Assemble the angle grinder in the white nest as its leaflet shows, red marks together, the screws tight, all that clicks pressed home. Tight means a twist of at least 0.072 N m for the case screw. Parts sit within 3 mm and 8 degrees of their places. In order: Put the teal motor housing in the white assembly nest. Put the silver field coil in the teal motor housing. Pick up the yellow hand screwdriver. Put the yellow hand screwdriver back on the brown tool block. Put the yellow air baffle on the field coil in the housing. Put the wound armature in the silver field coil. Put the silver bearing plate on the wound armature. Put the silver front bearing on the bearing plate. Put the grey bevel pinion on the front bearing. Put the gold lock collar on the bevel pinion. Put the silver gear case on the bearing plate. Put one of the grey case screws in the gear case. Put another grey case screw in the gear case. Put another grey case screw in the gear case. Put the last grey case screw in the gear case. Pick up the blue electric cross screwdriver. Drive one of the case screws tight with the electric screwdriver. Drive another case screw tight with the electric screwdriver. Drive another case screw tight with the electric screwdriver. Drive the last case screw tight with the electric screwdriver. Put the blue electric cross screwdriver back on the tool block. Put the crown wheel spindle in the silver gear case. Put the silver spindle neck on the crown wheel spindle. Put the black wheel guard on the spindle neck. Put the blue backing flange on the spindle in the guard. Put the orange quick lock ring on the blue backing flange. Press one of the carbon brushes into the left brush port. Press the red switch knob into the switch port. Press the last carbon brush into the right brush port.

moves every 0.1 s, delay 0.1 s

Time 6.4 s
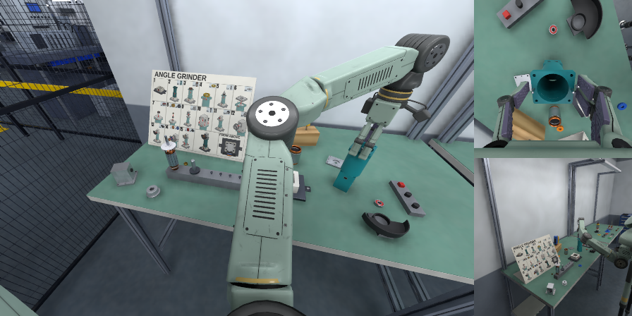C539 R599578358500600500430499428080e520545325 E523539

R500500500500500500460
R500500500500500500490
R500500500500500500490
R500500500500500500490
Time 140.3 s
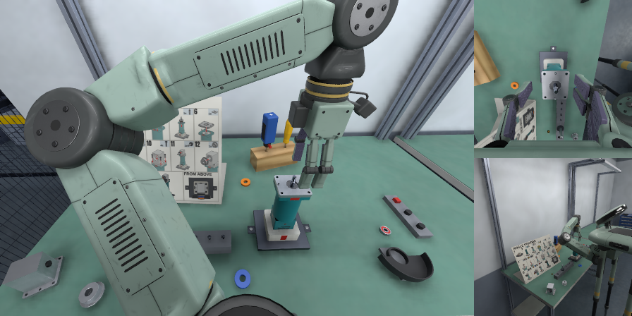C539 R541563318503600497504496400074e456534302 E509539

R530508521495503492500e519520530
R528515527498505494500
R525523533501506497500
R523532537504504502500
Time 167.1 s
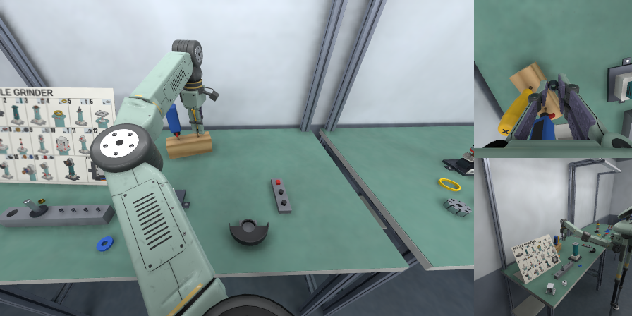C539 R465584396500600500483500402018e456553314 E509539

B445533500
B448531500
B453529500
B457526500
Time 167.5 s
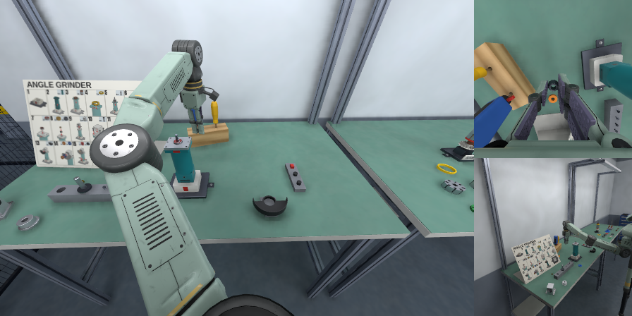C539 R465584396500600500483500402018e456553314 E509539

B466521500
B473516500
B481511500
B490506500
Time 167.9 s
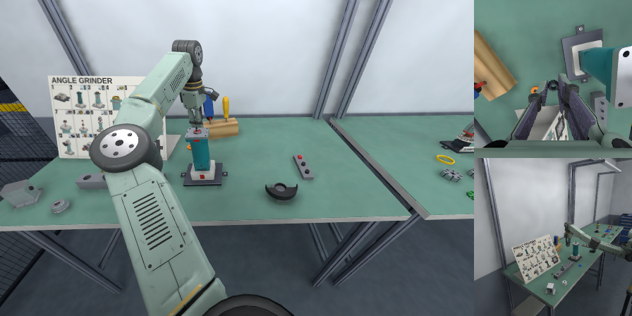C539 R466584396500600500483501402018e454553312 E509539

hold
hold
hold
hold
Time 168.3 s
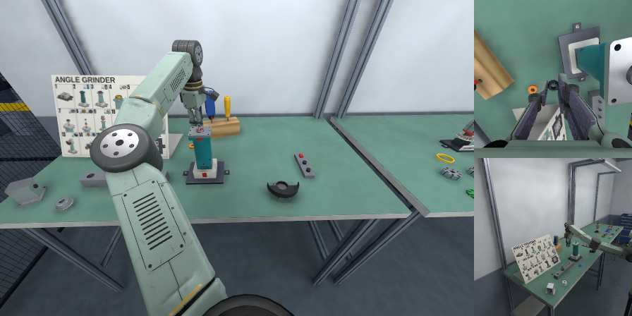C539 R465584396500600500482500402018e454553311 E509539

hold
hold
hold
R501484497501498499500
R502469493502497497500
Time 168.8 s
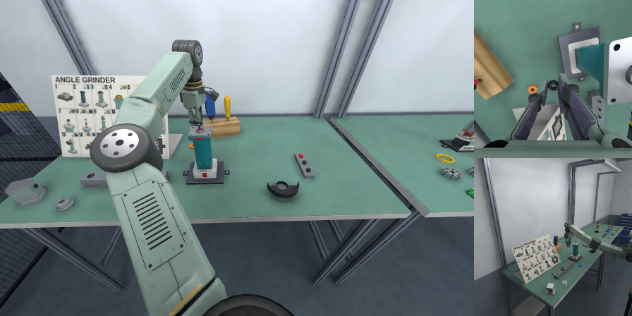C539 R466583396500600500483500401018e454553311 E509539

R505457487501499497500
R507454482499502498500
R509458477497504500500e508475491
R509468471497504501500e500472482
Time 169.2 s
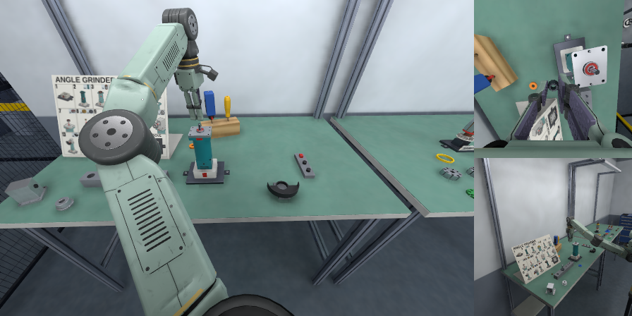C539 R468565390504600501483502401018e456545309 E509539

R508480466498503502500e487478473
R506493465499502502500
R504504474500501501500
R502511485500501500500
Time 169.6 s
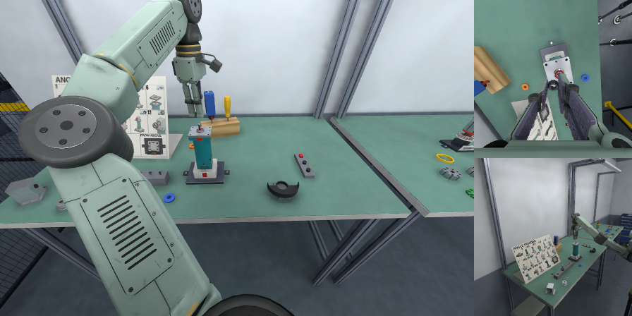C539 R471558376500600500479500402018e451536299 E509539

R501509493
hold
hold
hold
hold
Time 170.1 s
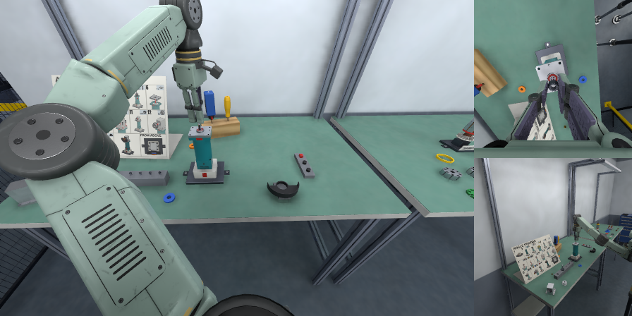C539 R472560373500600500478500402018e447537295 E509539

hold
R500501500
R500502501
R500502501
hold
R500502500
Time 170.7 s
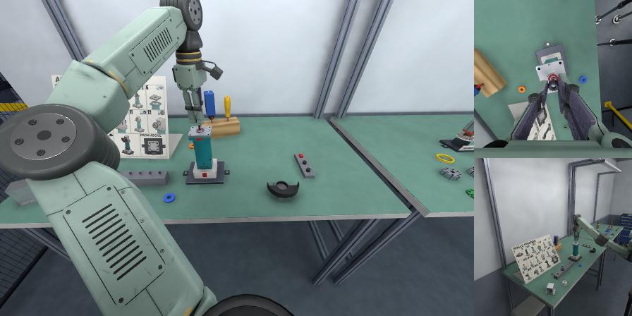C539 R472561373500600500478500402018e447537295 E509539

R500504500
R500505500
R500505500
R500506500
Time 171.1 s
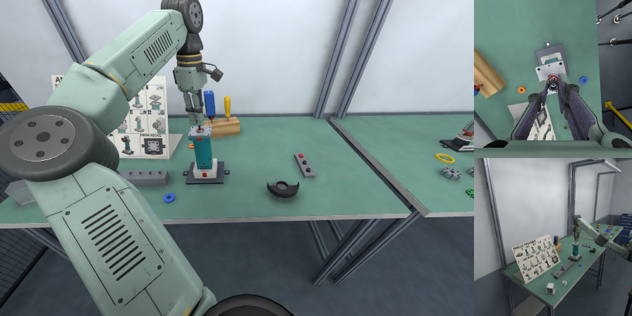C539 R472563373500600500478500402018e446538295 E509539

R500506500
R500506500
R500505500
R500505500
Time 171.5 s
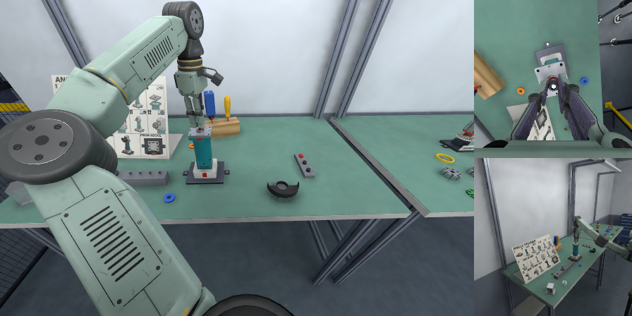C539 R472565373500600500478500402018e445539294 E509539

R500505500
R500506500
R500505500
R500503500
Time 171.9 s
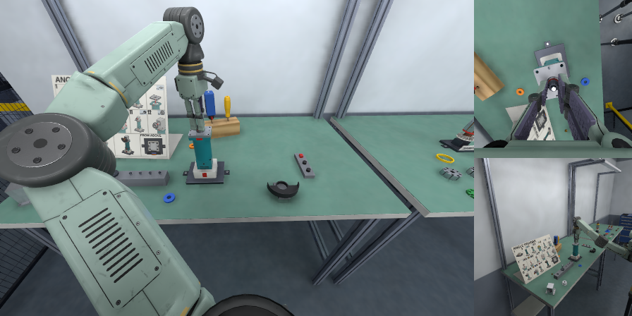C539 R472568373500600500478500402018e445540294 E509539

hold
hold
R500501500500499500516
hold
R500501500500500500500
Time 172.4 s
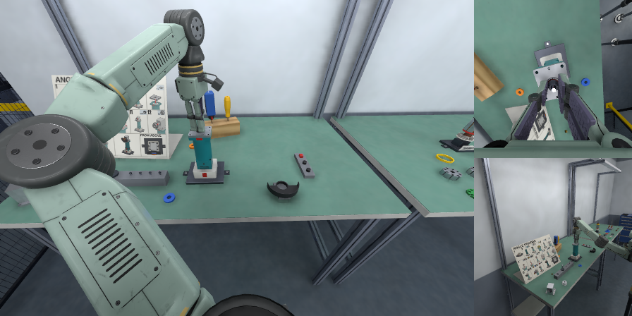C539 R472568373500600500479500402018e444540294 E509539

hold
hold
hold
R500497500
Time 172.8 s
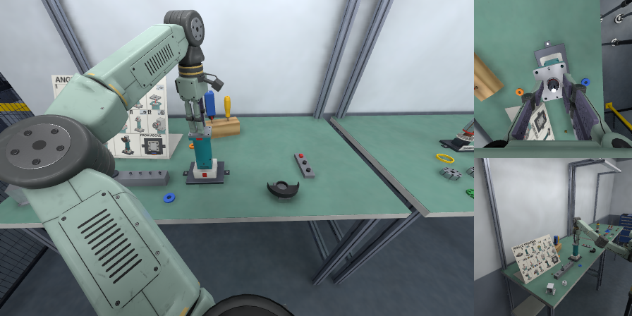C539 R472568373500600500479500402034e444540294 E509539

R500488500
R498481500
R490483500
R480490499501500499500
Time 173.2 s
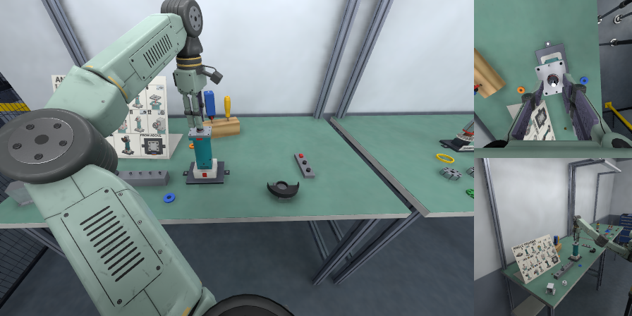C539 R471563373500600500479500402034e446538294 E509539

R471496499
R463500498501500499500
R456506496501500499500
R449512494502500499500
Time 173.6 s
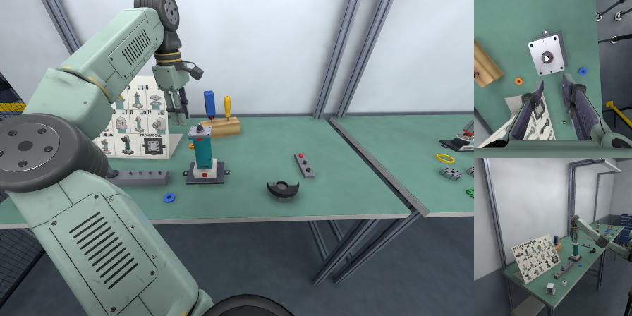C539 R457562372502600501479502402034e443539292 E509539

R448519492502499500500
R450527490502498500500
R456535487501496501500
R460540485500494501500
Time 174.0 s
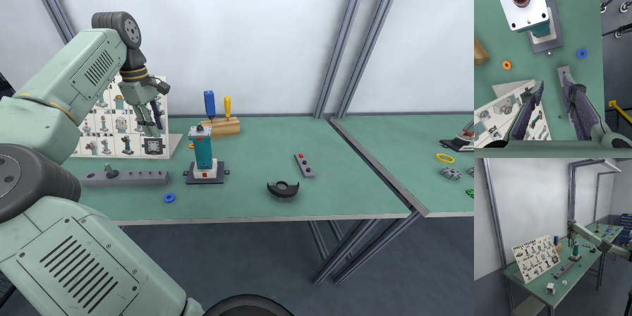C539 R433574367502600504482505402034e432547281 E509539

R466542484499491501500
R470542484498488501500
R474536486497488501500
R479527489497490501500
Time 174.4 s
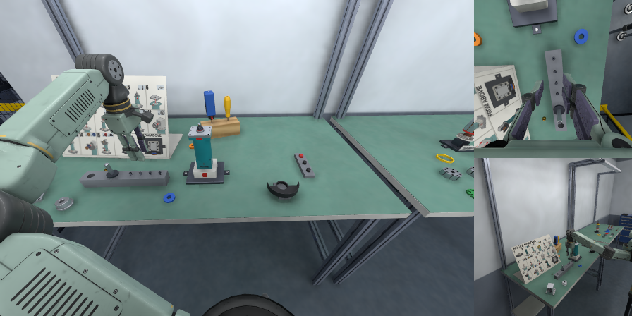C539 R421589361501600502495502400034e427554274 E509539

R488514493498494501500
R497504498
hold
hold
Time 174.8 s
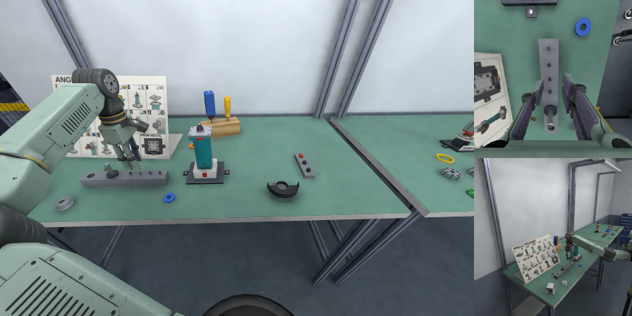C539 R417595358500600500503500400034e425557271 E509539

B501501500
B505506500
B510514500
B516524500
B521531500
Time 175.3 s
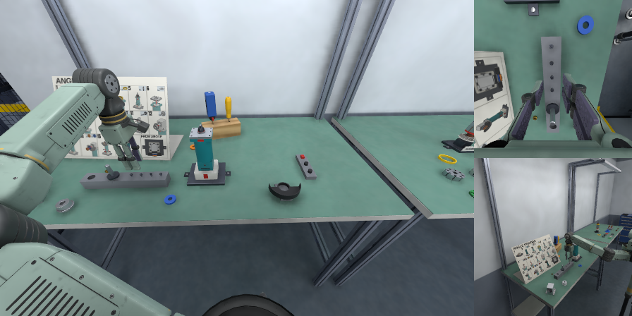C539 R417594359500600500502500400034e424557272 E509539

B524533501
B523532501
B521530500
B516523500
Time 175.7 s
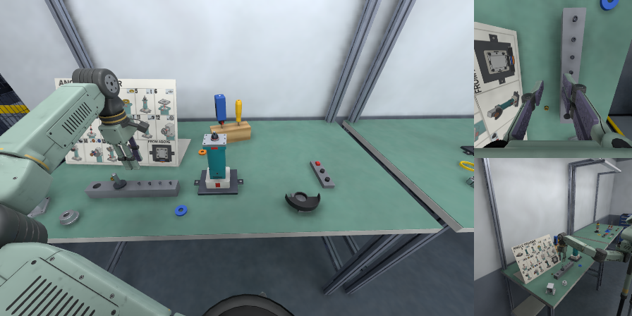C539 R417595358500600500503500400034e425557271 E509539

B509513500
hold
hold
hold
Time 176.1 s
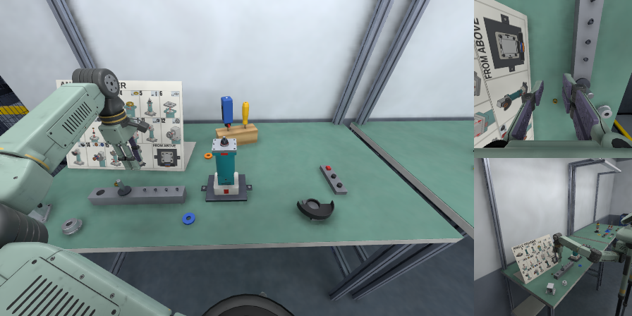C539 R417595358500600500502500400034e425557271 E509539

hold
hold
hold
R489503499500499500500
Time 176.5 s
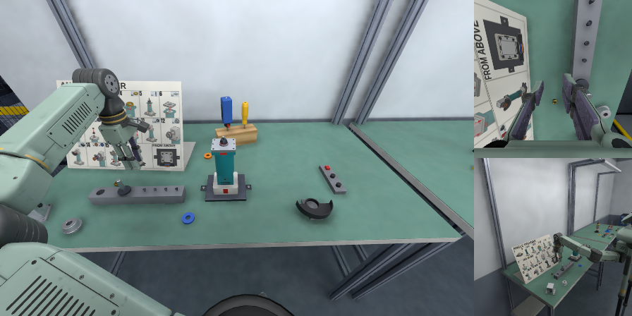C539 R417595358500600500503500400034e425557271 E509539

R477509498500497500500
R468516498500496500500
R463519498500496500500
R462519497500496500500
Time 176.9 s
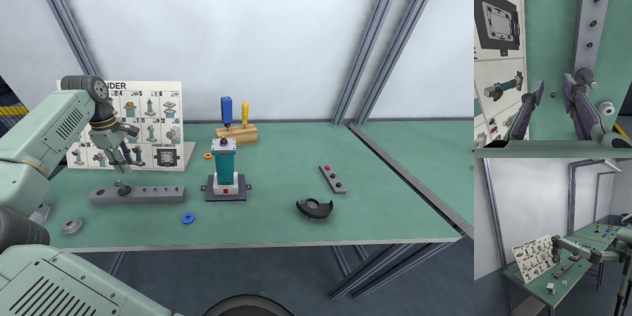C539 R406600358500600500507500400034e424559271 E509539

R467517497500496501500
R472514498500497501500
R480510499500498501500
R489505499
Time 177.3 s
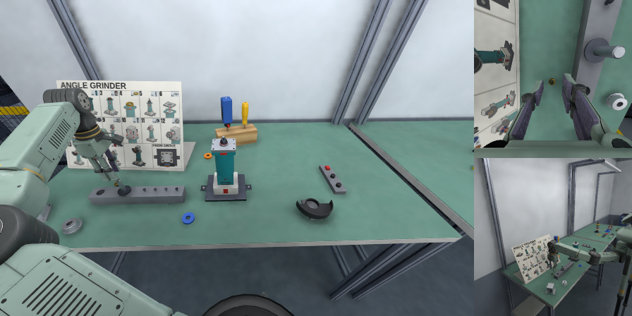C539 R393606356500600500512500401034e424563273 E509539

hold
R500500500
hold
hold
hold
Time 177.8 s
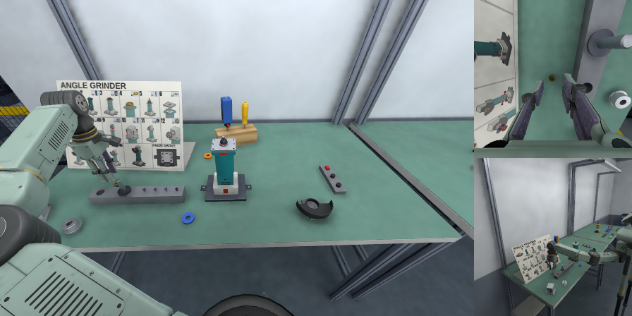C539 R391607356500600500512500401034e424563274 E509539

hold
R500500499
hold
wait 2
R499512501500500499500
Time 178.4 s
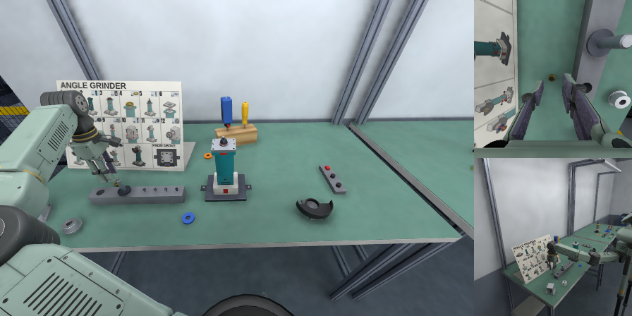C539 R391607356500600500512500401034e423563273 E509539

R499523502
R499525502
R499521501
R500511500
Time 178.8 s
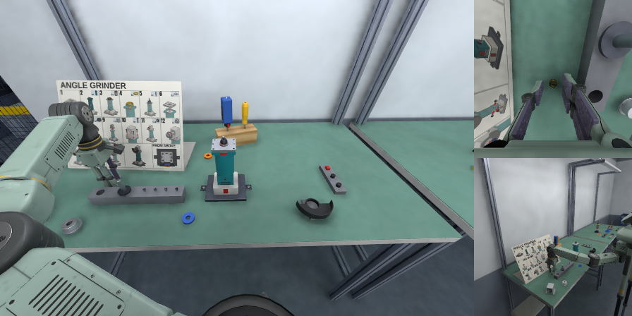C539 R391617356500600500512499401034e422568273 E509539

hold
R500500500
R500500500
R500500500501500500466
hold
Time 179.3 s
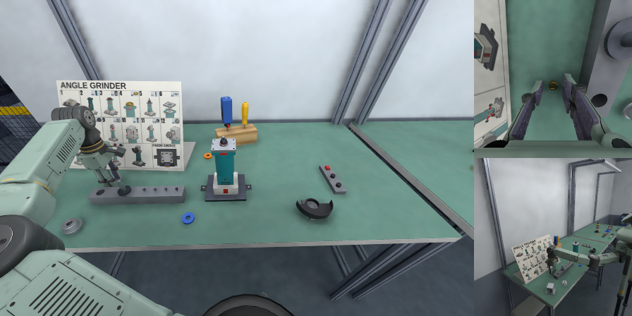C539 R391618356500600500512500401034e422569273 E509539

hold
hold
hold
hold
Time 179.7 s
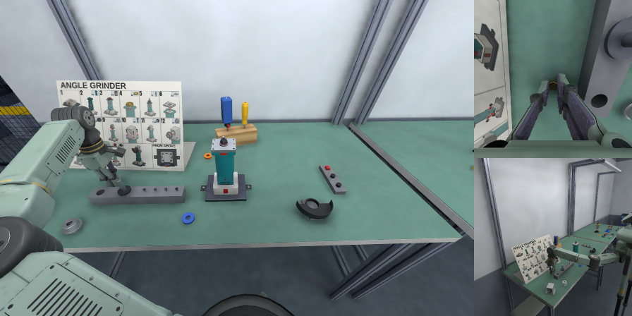C539 R391618356500600501512501401014e422569272 E509539

hold
hold
R500499500
R502492500
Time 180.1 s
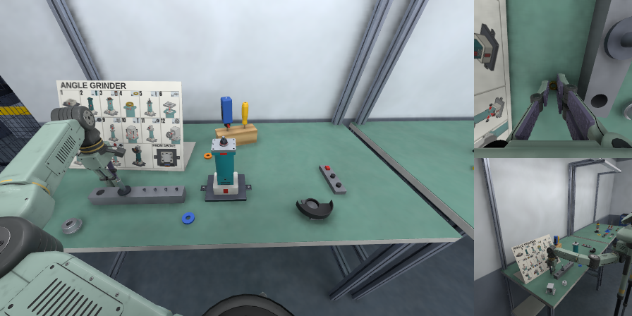C539 R391618356500600501512501401013e422569272 E509539

R505484501
R514483503500501499500
R524485504501503499500
R533483503502503499500
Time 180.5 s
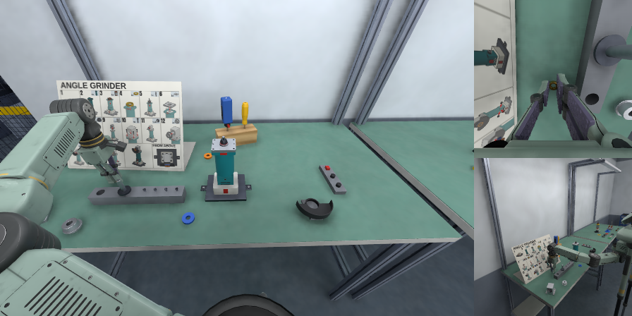C539 R395612357501600501511501401013e423566273 E509539

R540478501502502499500
R544472499502501499500
R546469498502501499500
R547468496
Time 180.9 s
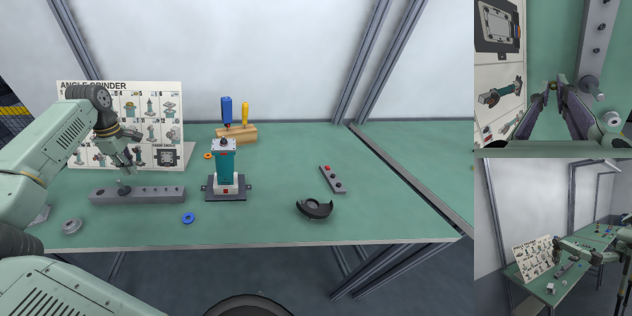C539 R413601358501600505508504400013e422562268 E509539

R546467494501499499500
R547465493
R546465493501498499500
R546466493
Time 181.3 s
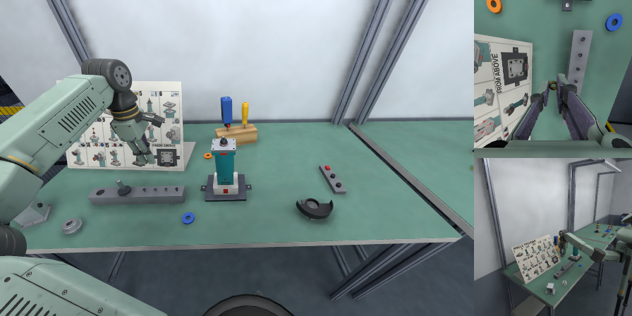C539 R433587356501600507509506401013e424554266 E509539

R546466492500498500500
R547466492499498500500e509488511
R547468492499498500500e508494517
R548471493e510494521
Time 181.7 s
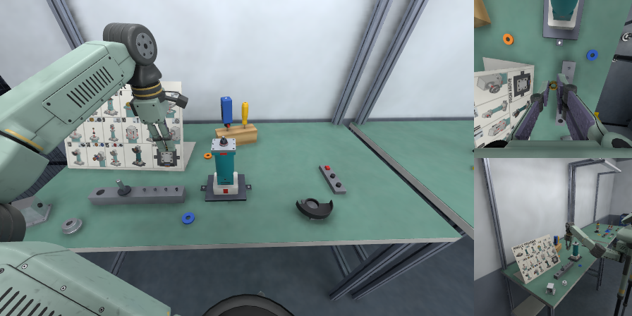C539 R454572353500600507512507401013e428546268 E509539

R551472495498500500500e514491525
R554475497497501500500e519486527
R553481501497502500500
R548489504497504500500
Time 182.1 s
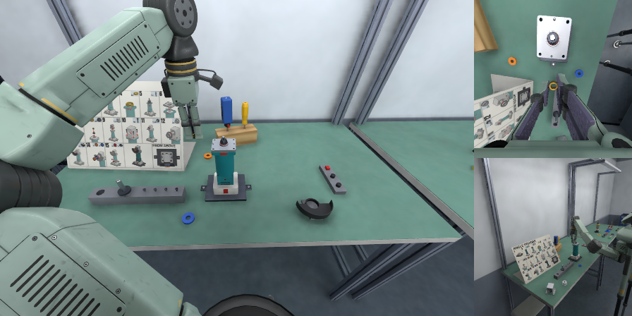C539 R476561351499600504512504401013e434541278 E509539

R543495506497505500500
R530504507498504499500
R517509505499503499500
R506507503500502499500
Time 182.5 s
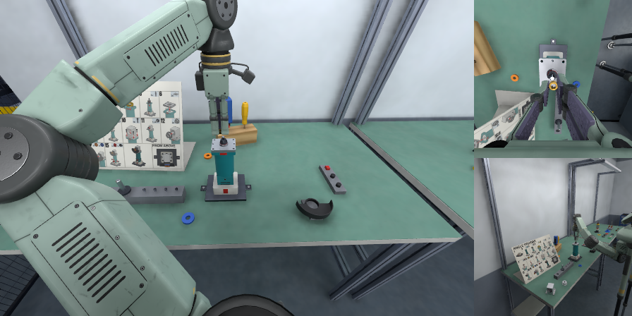C539 R492560354500600500506500400013e442537288 E509539

hold
R500500500
hold
hold
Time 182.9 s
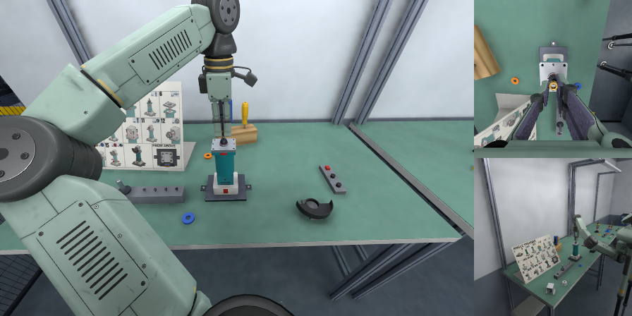C539 R493561354500600501505501400013e442538289 E509539

hold
R501501500
R501503500
R500505500
R500506500
R500506500
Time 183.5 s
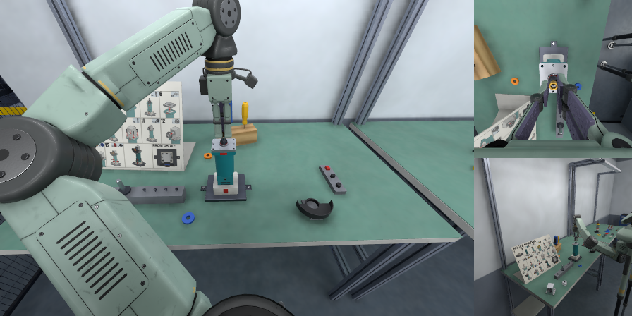C539 R493562354500600501505501400013e442538289 E509539

R500505500
R500505500
R500505500
R500506500
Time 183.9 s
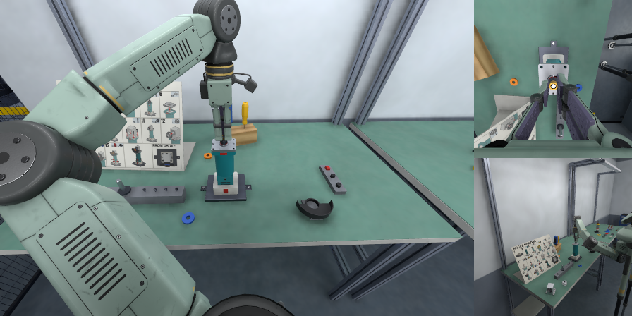C539 R493565354500600500505500400013e441540289 E509539

R500507500
R500500501
R500499501
hold
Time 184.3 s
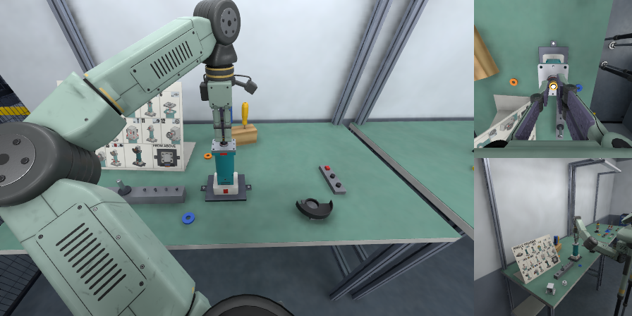C539 R493565354500600500505500400013e441540289 E509539

hold
hold
hold
R500498500500500500540
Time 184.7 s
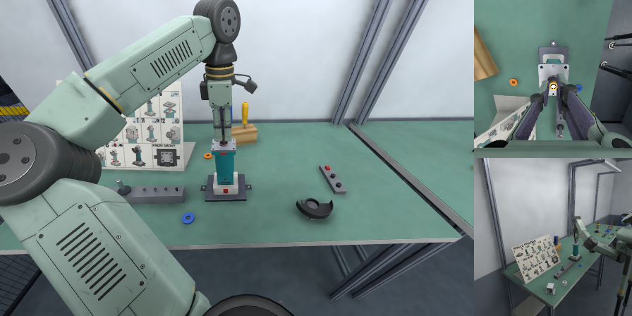C539 R493565354500600500505500400013e441540289 E509539

R500498500500500501540
R500499500500500501540
R500500500500500500540
R500500500500500500536
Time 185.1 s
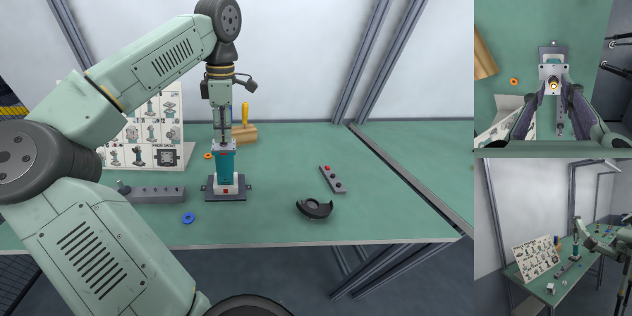C539 R493564354499600500505501400033e441539289 E509539

hold
hold
hold
hold
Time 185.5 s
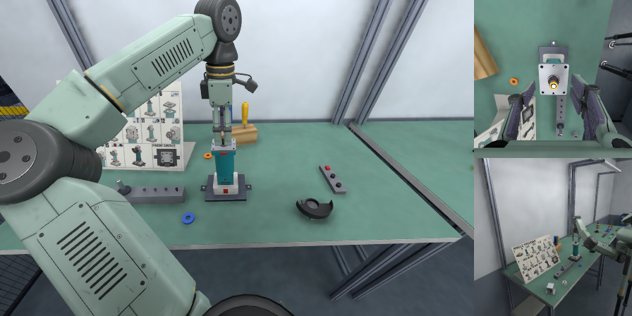C539 R493564354499600501505501400064e441539289 E509539

hold
R500499500
R498494499
R495489499
R483494499500499499500
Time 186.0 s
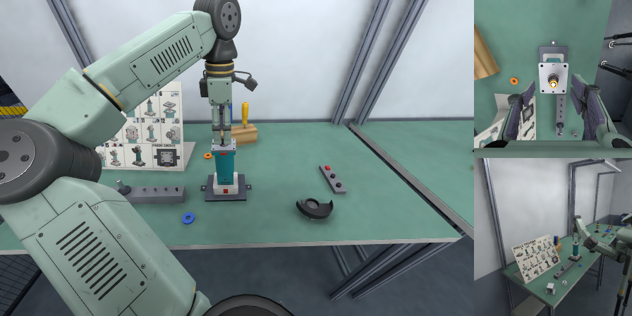C539 R492563354499600501505501400064e442539289 E509539

R470503500
R457510500500498498500
R449512500500497498500
R443514500501495499500
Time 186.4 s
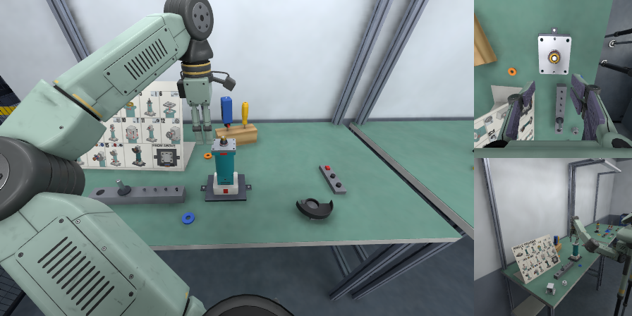C539 R475565354502600501508501400064e435544282 E509539

R441515500501495499500e484504472
R440516501500494499500e488501472
R439516502500493499500e489507480
R440518503500493499500
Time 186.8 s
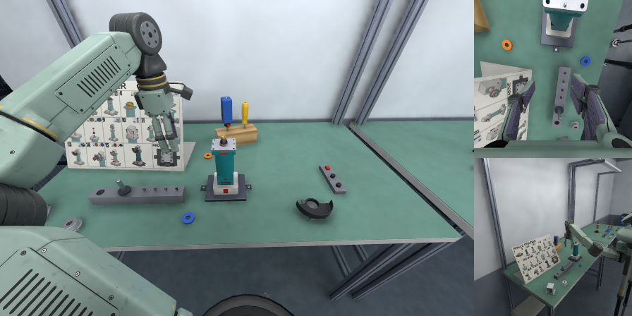C539 R452571353504600501515501401064e430546274 E509539

R440519503500493499500
R440520503500492500500
R441521503500491501500
R442522502500490502500
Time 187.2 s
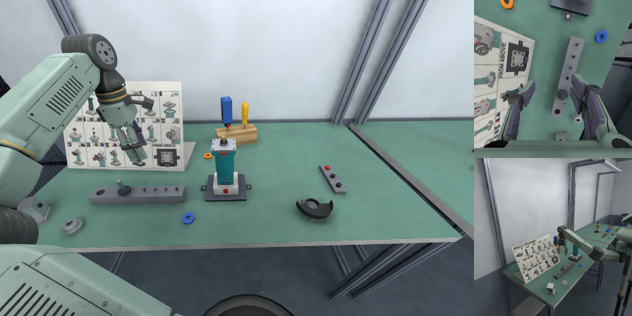C539 R423580354506600502528500404064e425553270 E509539

R442523502499490502500
R444523502499490503500
R446524501499490504500
R453521500499491504500
